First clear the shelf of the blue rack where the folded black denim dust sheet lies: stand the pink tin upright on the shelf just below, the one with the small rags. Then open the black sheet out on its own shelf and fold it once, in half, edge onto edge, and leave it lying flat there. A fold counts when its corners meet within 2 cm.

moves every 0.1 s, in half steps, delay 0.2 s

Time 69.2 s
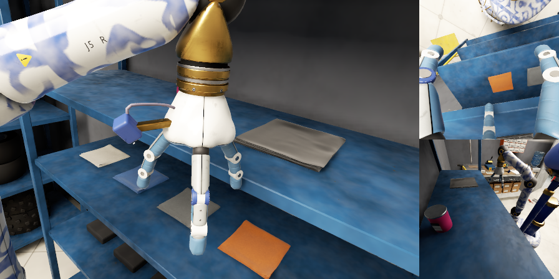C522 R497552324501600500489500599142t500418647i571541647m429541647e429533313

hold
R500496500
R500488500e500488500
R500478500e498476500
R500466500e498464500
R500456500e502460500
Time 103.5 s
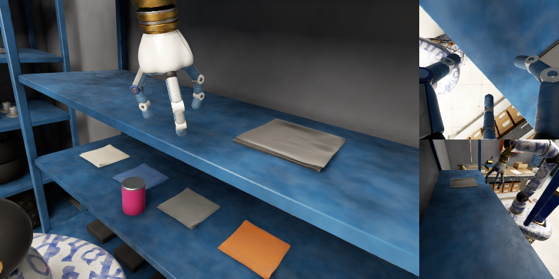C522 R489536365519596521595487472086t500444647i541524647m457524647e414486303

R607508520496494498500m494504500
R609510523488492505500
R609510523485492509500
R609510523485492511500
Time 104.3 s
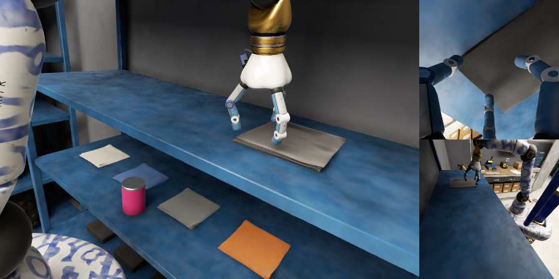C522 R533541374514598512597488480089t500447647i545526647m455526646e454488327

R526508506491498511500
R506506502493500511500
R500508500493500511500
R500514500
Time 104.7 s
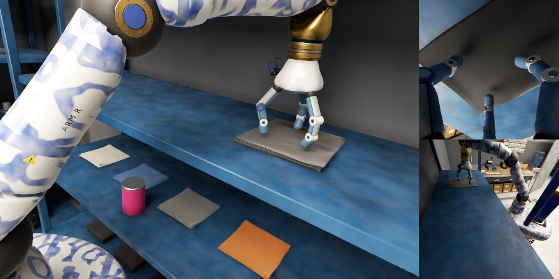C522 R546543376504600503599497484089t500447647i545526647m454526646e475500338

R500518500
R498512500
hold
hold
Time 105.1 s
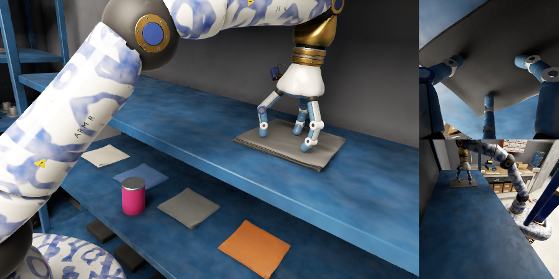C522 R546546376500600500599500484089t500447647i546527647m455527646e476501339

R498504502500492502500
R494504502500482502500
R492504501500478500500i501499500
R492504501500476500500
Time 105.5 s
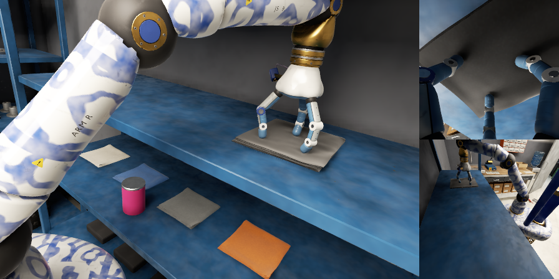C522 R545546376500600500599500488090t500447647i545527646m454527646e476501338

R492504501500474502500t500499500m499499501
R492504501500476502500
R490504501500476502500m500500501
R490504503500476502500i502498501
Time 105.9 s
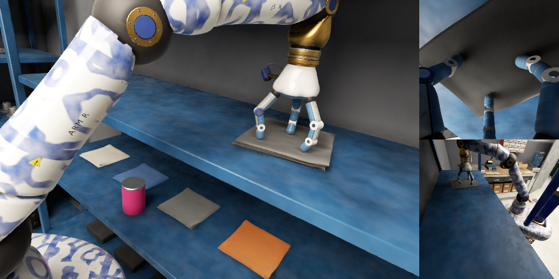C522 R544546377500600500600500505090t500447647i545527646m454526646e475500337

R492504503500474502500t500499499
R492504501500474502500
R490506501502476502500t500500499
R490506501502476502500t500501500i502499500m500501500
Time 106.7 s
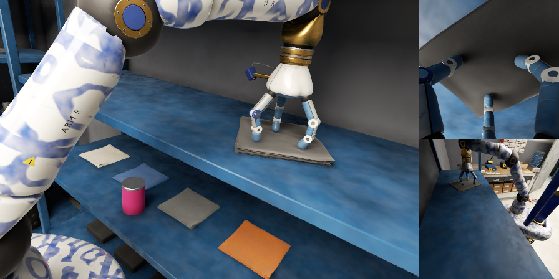C522 R540546377500600500592499539090t500447646i545526647m454526647e472497335

R490504501500474502500m500501500
R490504501500474502500i503499500
R492504501500476502500
R492504503500476502500
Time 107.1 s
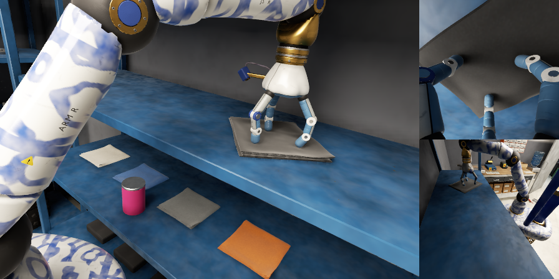C522 R538546377500600500584500555090t500447647i546526647m454527647e470496334

R492504503500476500500
R490504503500474500500
R490504501500474502500
R490504501500476502500i502500500
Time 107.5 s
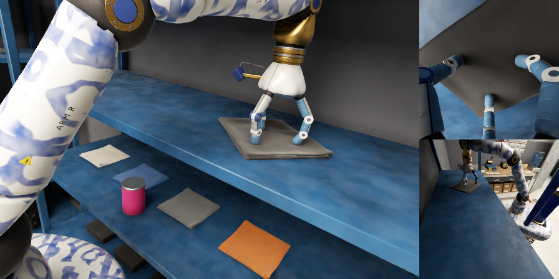C522 R536546378501600500573499568090t500447647i546526647m455527646e469495334

R492504501500476502500
R490504501500476502500
R490504501500474502500m499500500
R490504501500474500500t500499499
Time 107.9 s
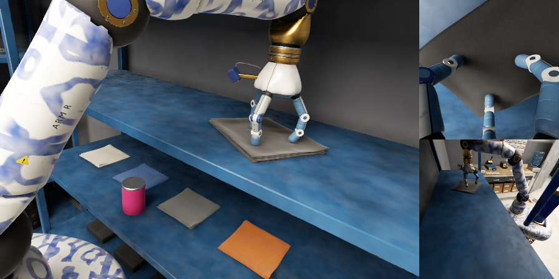C522 R535546378500600500562499579090t500447647i546526646m455527646e468495333

R492504501500476500500m499500501
R490504503500476502500
R490504503500476502500
R490504501500474502500t500500501
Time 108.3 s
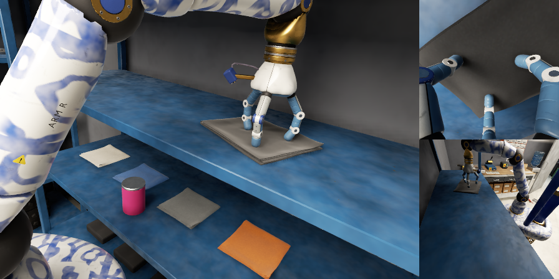C522 R533546378501600501545499589090t500447646i546526646m454526647e467494332

R492504501500474502500i502500501
R492504501500476502500
R490504501500476502500
R492500499500476502500i501500500m501501500
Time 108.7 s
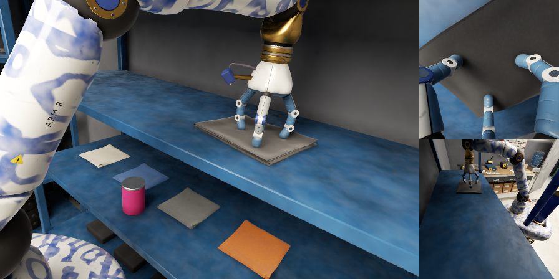C522 R531546378500600501529499596091t500447647i547526647m453526647e466493331

R502484494498484502500t500503500i497499500m504499500
R513470487t500506499i492496499m508496499
R513474489500498500500t500510499i487493499m513493499
Rt500498500i502501500m498501500
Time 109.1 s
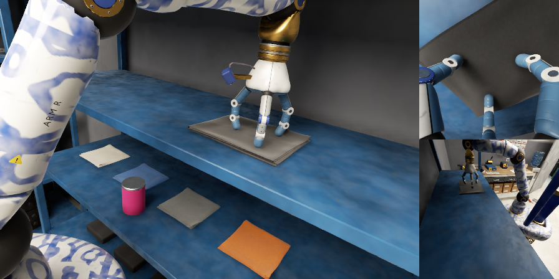C522 R530544378500600500516500599090t500447647i547526647m454526647e466493330

hold
hold
Rt500497500
Rt500503500i497499500m503498500
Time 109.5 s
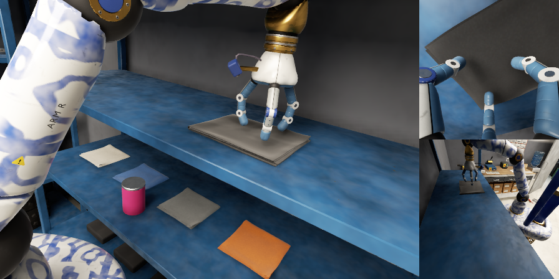C522 R532541377500600500515500599083t500450647i543524647m458524647e467494331

R504500498t500509500i492495500m509495500
R508500497t500512500i490494500m510494500
R510500495t500512500i490494500m510494500
R508500495t500512500i489494500m511494500
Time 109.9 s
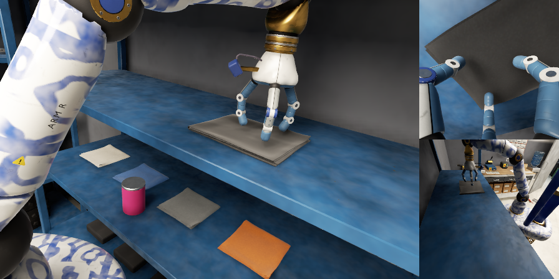C522 R532541376500600500515500599074t500455647i539523647m462522647e468494331

R508500495t500512500i489494500m511494500
R511500493t500504499i495497499m504498499
R511500493t500515495i482489493m518490493
R508500495t500503500i496498500m503498500
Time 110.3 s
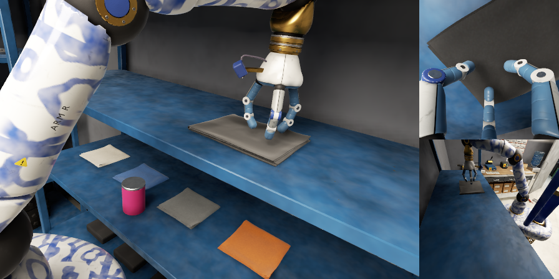C522 R534541375500600500515500599048t500469647i528516647m473516647e469495331

R508500495t500509498i488493496m512493496
R508500495t500496503i505503503m495503503
R510502495
R510502495t500496502
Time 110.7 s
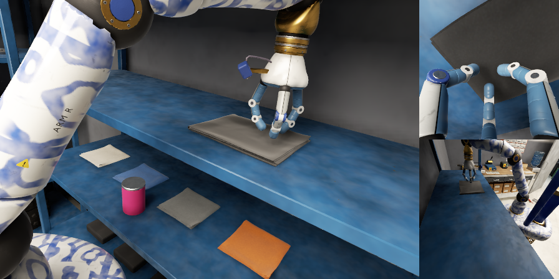C522 R536541374500600500515500599028t500476645i518510644m482510644e470495331

R511500493
R509498493
R508500495
R508504495
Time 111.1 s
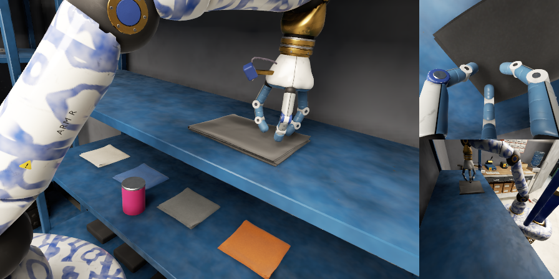C522 R538542373500600500515500599040t500472647i524514647m476514646e471496331

R508510497
R504516496
R502520498
R500518498
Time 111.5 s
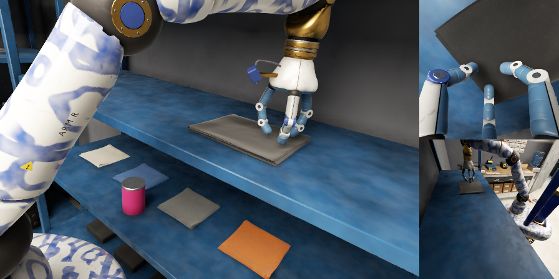C522 R540544372500600500515500599040t500472647i524514647m476514646e473497331

R500512500
hold
R500504500
hold
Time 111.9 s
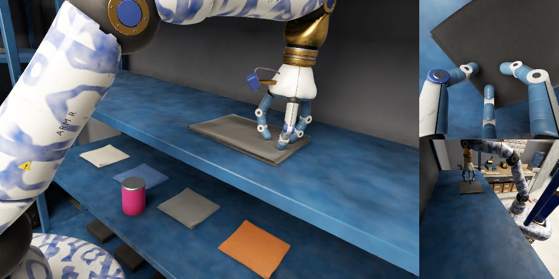C522 R540546372500600500515500599040t500472647i524514647m476514646e472496330

Rt500499500
R500502500
R500500500
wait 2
Rt500505500i496497500m504497500
hold
Rt500505500i496497500
Rt500505500i495497500m504497500
Rt500505500i495498500m504498500
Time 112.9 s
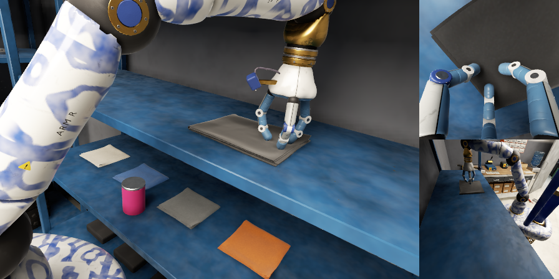C522 R540546372500600500515500599033t500477647i521512647m478512647e472496330

Rt500505500i495497500m505498500
Rt500505500i494497500m505497500
Rt500505500i495497500m505497500
Rt500505499i494497499m506497499
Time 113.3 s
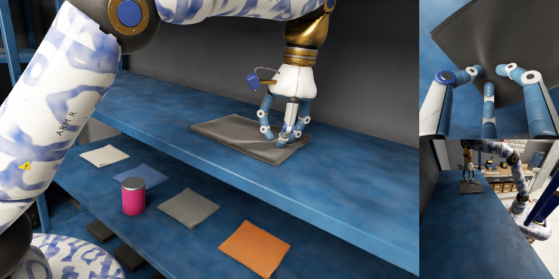C522 R540546372500600500515500599025t500481647i518510647m481511647e472496330

Rt500506500i493497499m506497499
Rt500505500i494497499m506497499
Rt500505500i494497499m505497499
Rt500506500i494497500m505497500
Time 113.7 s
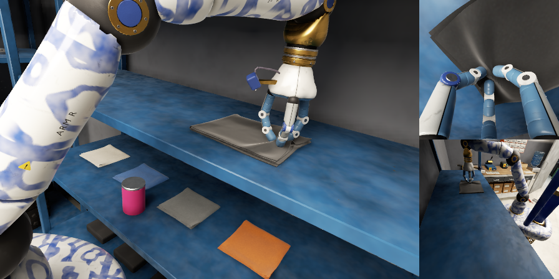C522 R540546372500600500515500599014t500487647i513507647m486509647e472496330

Rt500506500i494497499m505497500
Rt500506500i498499499m505497500
Rt500504499i498499498
Rt500516491i480489487m518489488
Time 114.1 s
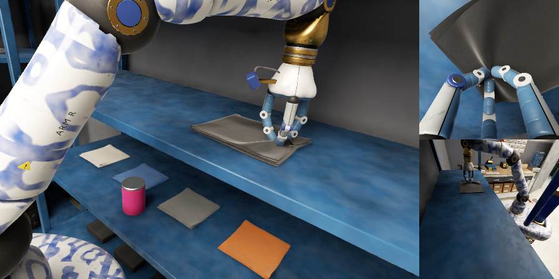C522 R540545372500600500515500599008t500491648i511506649m488507648e472496330

Rt500527481i466481473m532481473
Rt500534473i459476460m538477461
Rt500533474
hold
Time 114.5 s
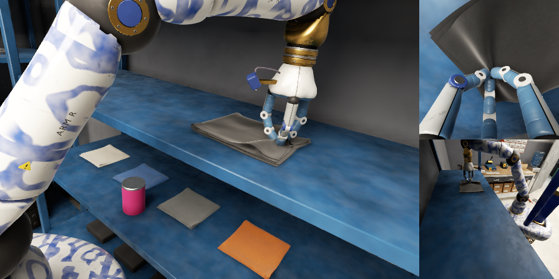C522 R540545372500600500515500599001t500494647i509506647m493506646e472496330

Rm536478463
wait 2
R502500500t500528478i464479467m532480468
R502496500t500510490i482489485m515490486
Rt500487498i506503498m492503498
R500498498t500479500i515509500m483509501
R502500496t500478501i518511502m481511502
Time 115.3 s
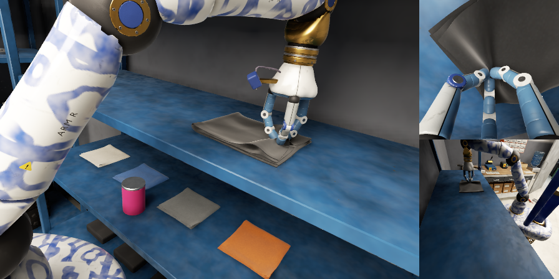C522 R540545372500600500515500599003t500491645i509504645m492505644e472497330

R504500496t500486501i515509502
Rt500496501i506503501m495503501
Ri501500500
Rt500502500i499499500
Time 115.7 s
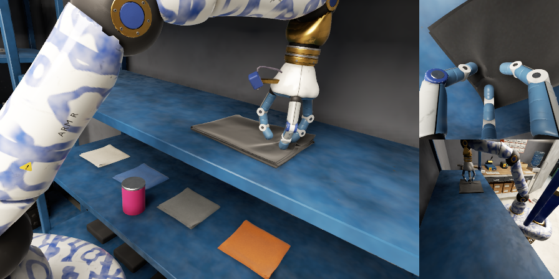C522 R541545371500600500515500599043t500471647i526515647m474515647e473497330

Rt500501500
Ri499500500
Rm501500500
R500504498
R500506498
R500504500
hold
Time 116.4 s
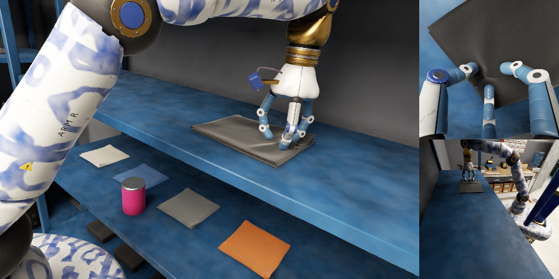C522 R541546371500600500515500599040t500472647i524514646m476515647e473497330

Rm500499500
hold
Rt500503500i498499500m503498500
Rt500505500i496498500m505497500
Rt500506500
Rt500506500i496497500m505497500
Rt500506500i496497500m505497500
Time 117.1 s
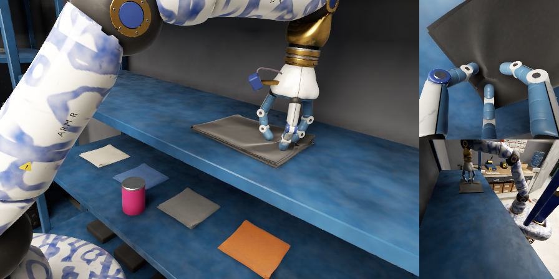C522 R541546371500600500515500599037t500474647i523514647m477513647e473497330

Rt500506500i496497500m505497500
Rt500506500i495498500m505497500
Rt500506500i495498500m506497500
Rt500506499i495498500m506496499
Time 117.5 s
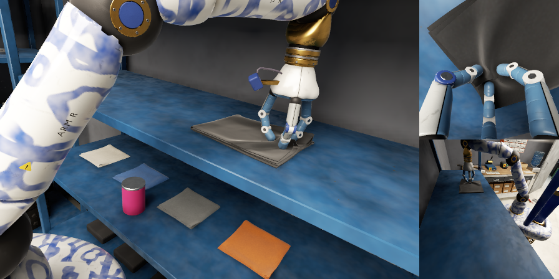C522 R541545371500600500515500599024t500482647i518510647m482511647e473497330

Rt500506499i495497500m506496499
Rt500506500i495497500m506496499
Rt500505500i495497499m505497499
Rt500505500i494497499m505497499
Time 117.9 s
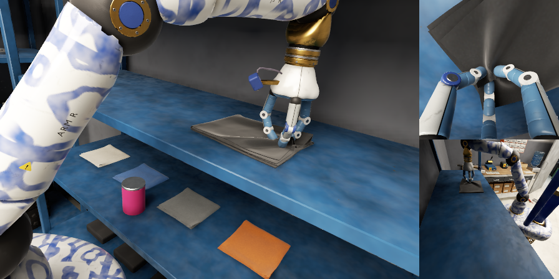C522 R541546371500600500515500599013t500488647i514508647m487508647e473497330

Rt500506499i494497499m505497499
Rt500506499i495497499m505497499
Rt500507499i494496499m506496499
Rt500508496i491494495m509494495
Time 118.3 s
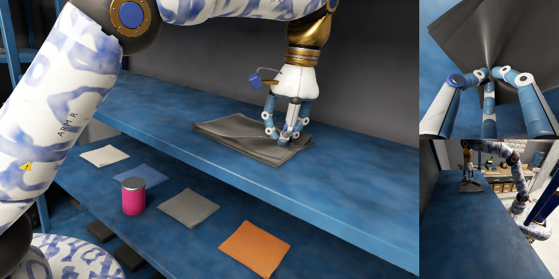C522 R541545371500600500515500599005t500493648i510507648m490507648e473497330

Rt500521487i475485482m525485482
Rt500532476i463477465m537478465
R500504500t500535473i460476460m539476460
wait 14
R500504500500500500500
R496498502503500492500
R492492505505500484500
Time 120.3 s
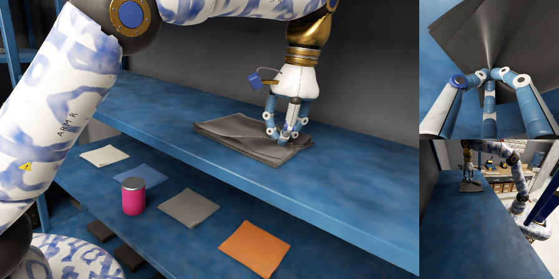C522 R541545371500600500516500599001t500494647i508506647m492506647e473496330

R487486507508500481500
R489482507508500481500
R490480505508500479500
R490482505508500479500
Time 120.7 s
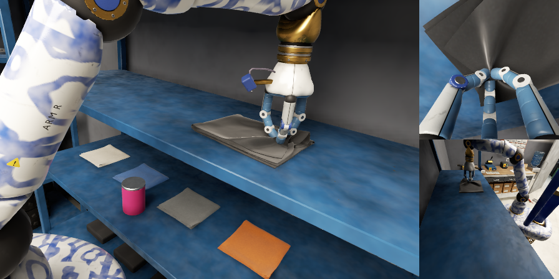C522 R539544373511599504515494599001t500494647i508506647m492506647e464491327

R490482505508500479500
R492486505510500479500
R492484505510500477500
R488478505508500475500
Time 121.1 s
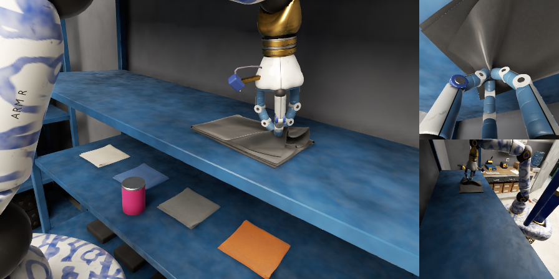C522 R538540374526596510514486598001t500494647i508506647m492506647e453487323

R483468509510500469500
R481462513511500463500
R481464511511502467500
R485472509508502475500
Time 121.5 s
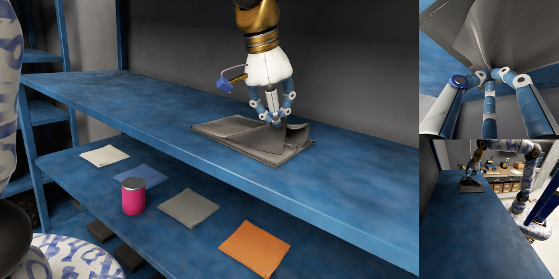C522 R536535376545588517510476597001t500494647i508506647m492506647e439484319

R494486506503500486500
hold
hold
hold
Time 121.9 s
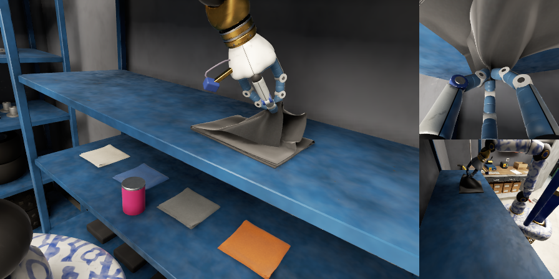C522 R534530377558579520506471595001t500494647i508506647m492506647e432484317

hold
hold
hold
hold
hold
hold
hold
hold
hold
hold
Ri462476461
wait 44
R476494500506498498500
R448488500514496499500
R422482500520494498500
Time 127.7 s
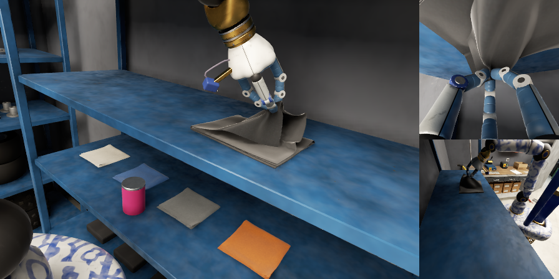C522 R533530377558579521506471595001t500494647i508507647m492506647e430484316

R412482501522494498500e417510453
R409482509524494502500
R408484517526496506500
R411488529527500512500
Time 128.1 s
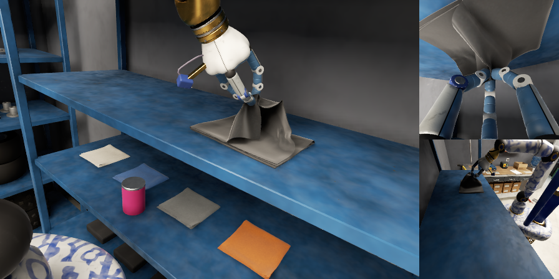C522 R517526378558574534502457590001t500494647i508507647m492506647e414485307

R417492540527502518500
R420496548526502522500
R424500552524504524500
R429508559516506527500
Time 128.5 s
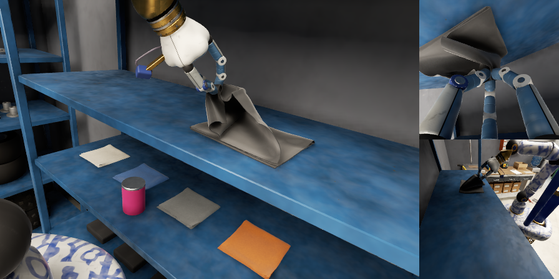C522 R498524385552571548507441580001t500494647i508507647m492506647e405489301

R435516567508508529500
R444526572502510530500
R450530574496512530500
R460530575492510527500
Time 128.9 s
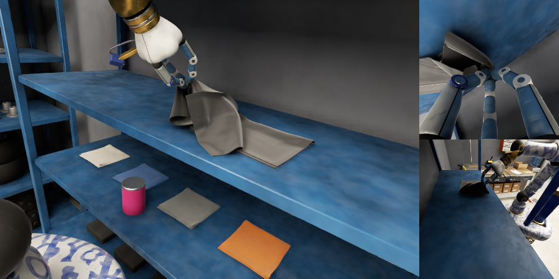C522 R483527398542574552523436573001t500494647i508506647m493506647e406488305

R468528576488508521500
R478528571485506515500
R485526567483504511500
R491522565483502507500
